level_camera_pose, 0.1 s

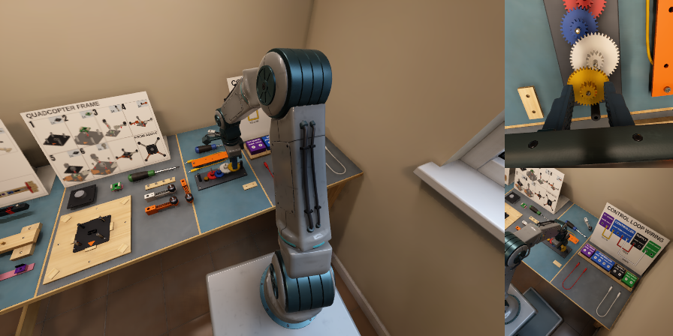R -79 581 542, 0 100 1, -34 -1 94, 33. Base. Camera 643, 0 75 66, 100 0 0
R480645386500600501466499594033 B500500500

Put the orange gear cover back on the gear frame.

R478640387500600501466499594058
